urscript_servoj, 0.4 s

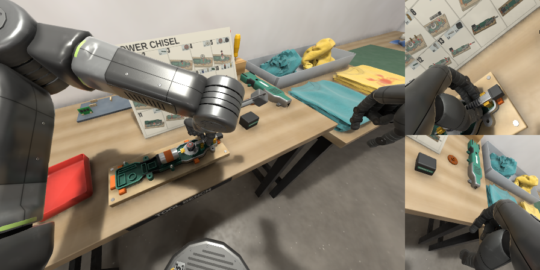R joints 108 68 -59 125 -95 96 -139, 432 -275 153, 2 -9 -100, 98 20 0, 18, tips 15 24 124, 15 70 125, 6 43 74, -10 41 66, -22 39 59. L joints 131 21 -105 119 84 -94 128, 447 68 48, -2 -4 -100, -83 -56 4, 6, tips 15 -36 124, 24 -57 125, 6 -57 125, -10 -43 56, -22 -42 51. Torso joints 163. Base. Head 11 37. Camera 174 15 380, 65 16 -74, 19 -98 -4
servoj([1.8933, 1.1925, -1.0294, 2.1879, -1.6619, 1.6784, -2.4210]) # right
rq_move(208) # right
set_thumb([0.015, 0.024, 0.124]) # right
set_index([0.015, 0.070, 0.125]) # right
set_middle([0.006, 0.043, 0.074]) # right
set_ring([-0.010, 0.041, 0.066]) # right
set_little([-0.022, 0.039, 0.059]) # right
servoj([2.2816, 0.3748, -1.8374, 2.0778, 1.4671, -1.6459, 2.2401]) # left
rq_move(239) # left
set_thumb([0.015, -0.036, 0.124]) # left
set_index([0.024, -0.057, 0.125]) # left
set_middle([0.006, -0.057, 0.125]) # left
set_ring([-0.010, -0.043, 0.056]) # left
set_little([-0.022, -0.042, 0.051]) # left
set_torso([0.163])
set_base([0.000, 0.000, 0.0000])
set_head([0.1995, 0.6488])

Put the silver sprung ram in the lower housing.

servoj([1.8945, 1.1919, -1.0287, 2.1873, -1.6611, 1.6796, -2.4210]) # right
rq_move(209) # right
set_thumb([0.014, 0.024, 0.124]) # right
set_middle([0.006, 0.044, 0.074]) # right
set_ring([-0.010, 0.041, 0.065]) # right
servoj([2.2781, 0.3763, -1.8407, 2.0821, 1.4638, -1.6433, 2.2419]) # left
rq_move(233) # left
set_thumb([0.015, -0.035, 0.125]) # left
set_index([0.024, -0.059, 0.125]) # left
set_middle([0.006, -0.059, 0.125]) # left
set_ring([-0.010, -0.042, 0.056]) # left
set_little([-0.021, -0.041, 0.052]) # left
